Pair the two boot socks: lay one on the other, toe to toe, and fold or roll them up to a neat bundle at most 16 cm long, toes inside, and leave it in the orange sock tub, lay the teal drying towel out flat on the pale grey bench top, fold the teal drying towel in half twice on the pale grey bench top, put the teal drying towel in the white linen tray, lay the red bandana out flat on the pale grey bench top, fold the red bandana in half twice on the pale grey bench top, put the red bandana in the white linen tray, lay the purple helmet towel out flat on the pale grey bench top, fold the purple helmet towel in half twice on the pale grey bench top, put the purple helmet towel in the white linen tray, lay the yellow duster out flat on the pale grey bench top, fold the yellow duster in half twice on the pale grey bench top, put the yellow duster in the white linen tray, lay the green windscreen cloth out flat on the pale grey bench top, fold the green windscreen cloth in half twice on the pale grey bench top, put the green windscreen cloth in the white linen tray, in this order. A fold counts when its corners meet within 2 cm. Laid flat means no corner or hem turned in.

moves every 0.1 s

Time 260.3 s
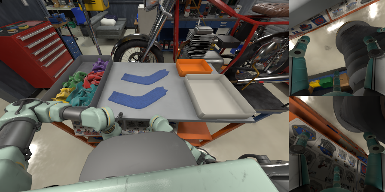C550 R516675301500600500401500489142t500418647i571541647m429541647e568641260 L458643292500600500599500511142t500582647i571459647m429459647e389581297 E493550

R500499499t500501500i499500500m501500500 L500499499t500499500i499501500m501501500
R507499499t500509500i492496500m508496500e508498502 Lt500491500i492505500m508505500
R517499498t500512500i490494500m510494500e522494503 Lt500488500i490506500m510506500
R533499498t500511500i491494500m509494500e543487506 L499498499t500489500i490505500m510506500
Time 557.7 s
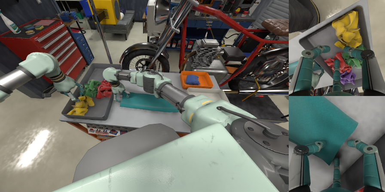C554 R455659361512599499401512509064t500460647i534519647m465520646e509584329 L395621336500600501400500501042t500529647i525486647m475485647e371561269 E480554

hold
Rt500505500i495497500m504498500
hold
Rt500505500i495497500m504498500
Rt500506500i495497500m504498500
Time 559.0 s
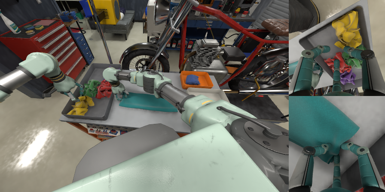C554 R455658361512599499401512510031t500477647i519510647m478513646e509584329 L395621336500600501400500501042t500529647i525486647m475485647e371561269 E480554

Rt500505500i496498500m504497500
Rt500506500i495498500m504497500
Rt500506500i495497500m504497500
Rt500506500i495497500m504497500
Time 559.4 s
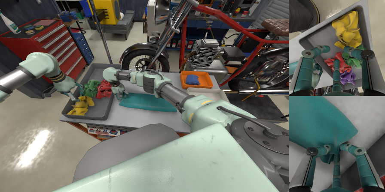C554 R455658361512599499401512509021t500482648i514509647m482511647e509584329 L395621336500600501400500501042t500529647i525486647m475485647e371561269 E480554

Rt500507499i495497500m505497500
Rt500508499i495496499m505497500
Rt500502499i494496499m505497500
Ri494496499m506496499
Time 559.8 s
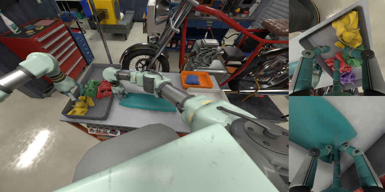C554 R455658361512599499401512509014t500485648i510506648m485510648e509584329 L395621336500600501400500501042t500529647i525486647m475485647e371561269 E480554

Ri494496499m507495499
Ri494496499m507495499
Ri493496498m508495498
Rt500504498i494497497m506496497
Rt500507497i492496495m509495495
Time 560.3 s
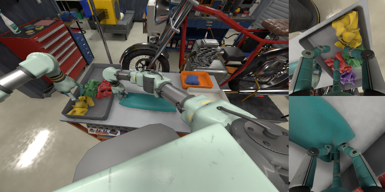C554 R455658361512599499401512509011t500483648i509504649m487507649e509584329 L395621336500600501400500501042t500529647i525486647m475485647e371561269 E480554

hold
R503496499t500517492i479489486m521488486
R504488499500500501500t500527484i467482472m533482473
R505478499500500503500t500532479i462479463m538479464
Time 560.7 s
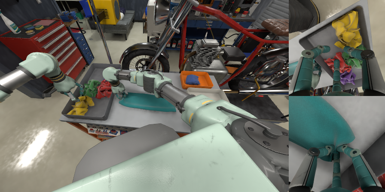C554 R455657361512599499401512509005t500487646i506504647m490505647e509584330 L395621336500600501400500501042t500529647i525486647m475485647e371561269 E480554

R507468498500500504500t500530479m536480465
R510462499501500505500i464479464m536480466
R512459499501500506500
R516460499501500507500
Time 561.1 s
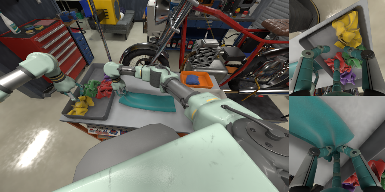C554 R457647361507600500401507509004t500488646i506504647m491505646e518579335 L395621336500600501400500501042t500529647i525486647m475485647e371561269 E480554

R520462498500500507500
R525466496500500507500
R529469496500500506500t500529480
R533472496500500506500
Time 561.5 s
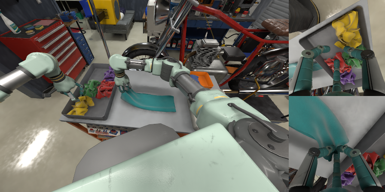C554 R464636360499600501400499510004t500488646i506504647m491505646e532575340 L395621336500600501400500501042t500529647i525486647m475485647e371561269 E480554

R536474496500500507500
R538476497500500508500
R538479496500500508500
R538481496500500508500
